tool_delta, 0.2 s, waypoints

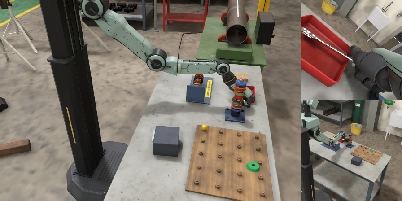R 478 910 1260, -2 100 -7, 96 0 -29, 0, tips 67 120 93, 30 60 81, 6 60 79, -16 58 82. Base. Camera 894, -1 56 83, 100 2 0

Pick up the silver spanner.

R499500485500500500500t499500500i500500497m500500497r500500497 B501500500
